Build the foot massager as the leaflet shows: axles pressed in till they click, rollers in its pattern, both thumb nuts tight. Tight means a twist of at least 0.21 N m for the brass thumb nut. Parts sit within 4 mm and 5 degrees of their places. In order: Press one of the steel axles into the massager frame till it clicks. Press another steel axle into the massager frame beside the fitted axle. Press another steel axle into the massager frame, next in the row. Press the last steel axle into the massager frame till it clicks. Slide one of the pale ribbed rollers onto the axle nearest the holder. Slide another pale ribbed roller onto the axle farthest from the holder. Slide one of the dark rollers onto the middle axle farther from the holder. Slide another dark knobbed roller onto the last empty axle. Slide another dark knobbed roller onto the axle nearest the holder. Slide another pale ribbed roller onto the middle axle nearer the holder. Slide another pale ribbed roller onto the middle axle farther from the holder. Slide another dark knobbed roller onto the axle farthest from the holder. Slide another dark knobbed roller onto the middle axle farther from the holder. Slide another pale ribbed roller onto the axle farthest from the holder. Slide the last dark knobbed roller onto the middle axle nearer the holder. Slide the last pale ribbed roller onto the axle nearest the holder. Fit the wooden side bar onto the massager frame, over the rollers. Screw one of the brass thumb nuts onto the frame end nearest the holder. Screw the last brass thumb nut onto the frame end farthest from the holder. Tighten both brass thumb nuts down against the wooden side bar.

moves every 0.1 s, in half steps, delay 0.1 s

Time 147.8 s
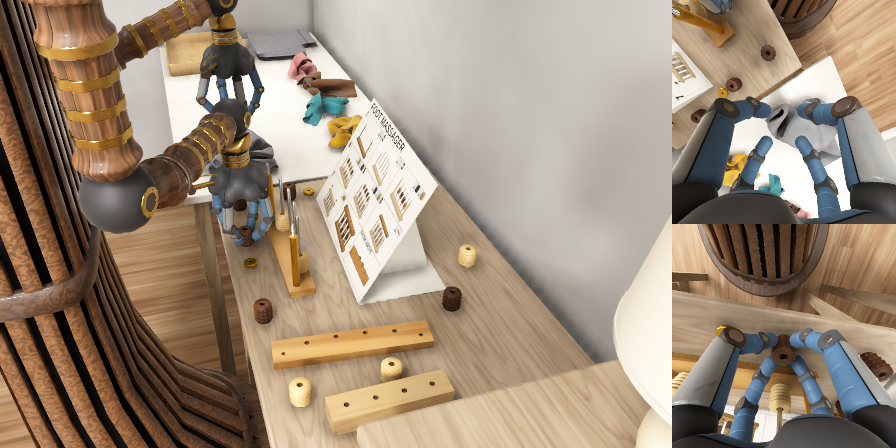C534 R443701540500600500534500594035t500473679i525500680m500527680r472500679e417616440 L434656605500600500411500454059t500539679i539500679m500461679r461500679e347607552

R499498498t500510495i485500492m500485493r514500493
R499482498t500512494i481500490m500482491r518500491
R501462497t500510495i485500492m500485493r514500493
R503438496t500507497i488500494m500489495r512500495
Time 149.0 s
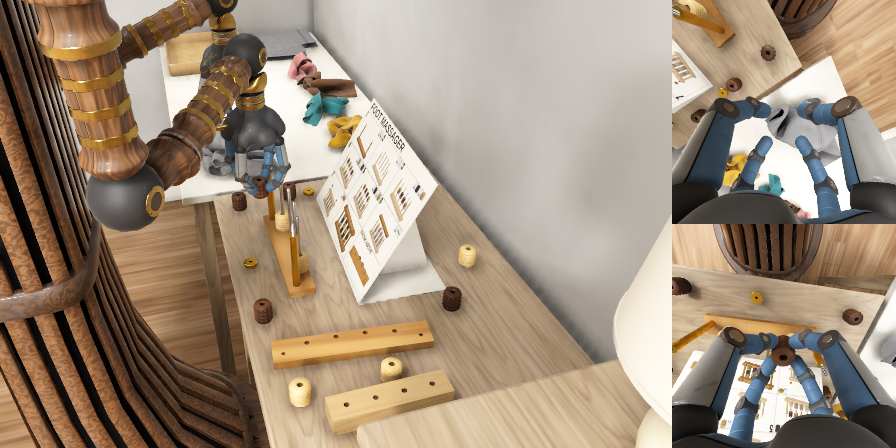C534 R456665538500600500538500593032t500474678i523500679m500526678r473500678e420616442 L434656605500600500411500454059t500539679i539500679m500461679r461500679e347608552

R555458487499504498500
R540478489499504498500t500507496i488499494m499489494r512500494
R524496493
R511504496
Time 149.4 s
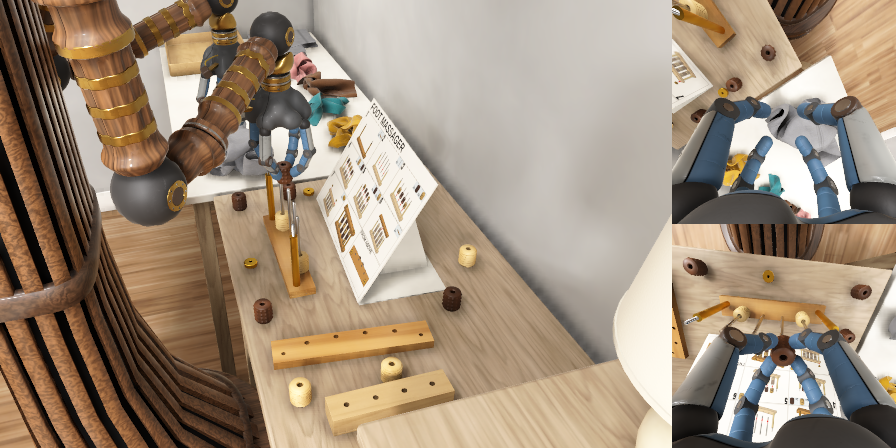C534 R469657535500600500541500591032t500474678i523500679m500526678r473500678e427615444 L434656605500600500411500454059t500539679i539500679m500461679r461500679e347607552

R503506498m499489495
R499506498
R498504497
hold
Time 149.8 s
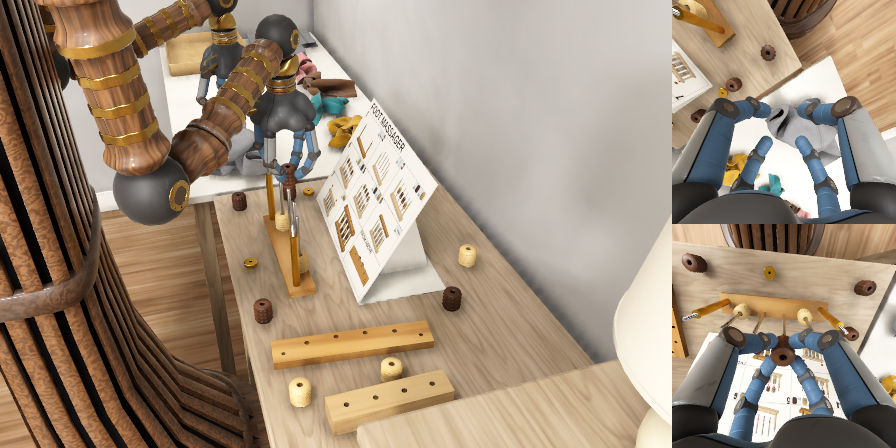C534 R471658535500600500541500591032t500474678i523500679m500526678r473500678e428615444 L434656605500600500411500454059t500539679i539500679m500461679r461500679e347607552

hold
R499498498
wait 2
R495510498
R493520499
